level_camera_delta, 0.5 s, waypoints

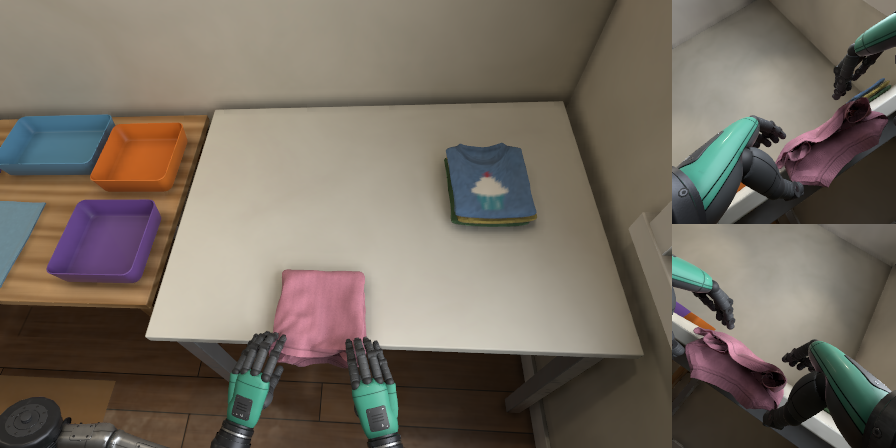R -36 842 223, -19 49 85, -10 -87 48, 82, tips 15 -2 125, 21 95 127, 4 95 125, -12 96 122, -28 96 107. L -191 846 241, 29 48 83, -17 88 -45, 73, tips 15 -5 125, 21 -93 126, 4 -94 126, -12 -94 122, -27 -95 107. Base. Camera 1642, -8 84 54, 100 9 0

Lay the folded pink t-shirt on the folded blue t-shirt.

R501511514509500502499t500501500i500504498m500500500r500499500l500499500 L500503512508500497505t500505499i501500500m500501500r500499500l500500500
